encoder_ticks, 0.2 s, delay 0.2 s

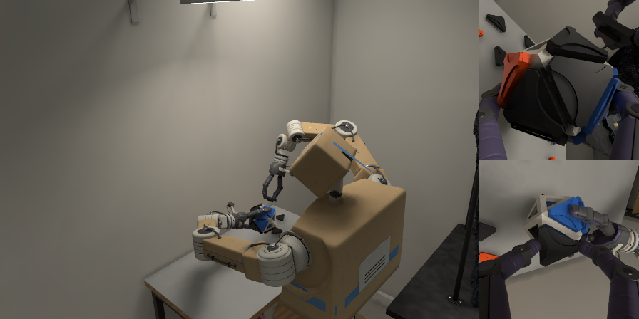R joints 125 35 -108 88 -64 42 65, 440 -170 246, 0 48 -88, -1 88 48, 43, tips 0 -30 146, 0 30 147. L joints 81 6 -97 54 -16 52 -150, 447 -116 161, -24 -94 -25, -59 -6 80, 116, tips 0 65 148, 0 -67 148. Torso joints 466. Base. Camera -529 935 1020, 67 -64 -38, -71 -70 -5
3465,2443,816,3055,1323,2528,2788,43,0,-30,146,0,30,147,2971,2113,940,2663,1869,2636,344,116,0,65,148,0,-67,148,466,0,0,2048

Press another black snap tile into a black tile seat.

3439,2444,828,3070,1346,2495,2801,29,0,-21,144,0,16,144,2971,2114,940,2665,1869,2635,344,100,0,33,151,0,-24,151,467,0,0,2048
